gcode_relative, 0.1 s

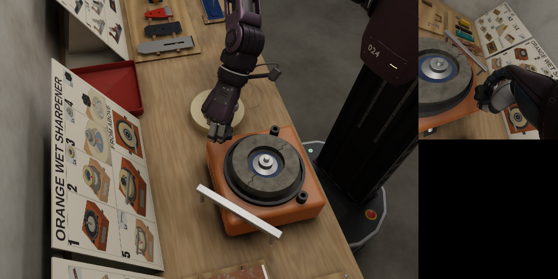R 541 -61 1006, 0 1 -100, 88 47 0, 34, tips 13 16 104, 20 63 105, 6 62 105, -8 35 47, -18 35 43. Base. Camera 841 322 1676, -32 -47 -82, -84 54 2

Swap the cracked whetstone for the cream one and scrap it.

G91 G1 X0.3 Y-1.3 Z-13.8 A0.0 B0.0 C0.0 S19.0
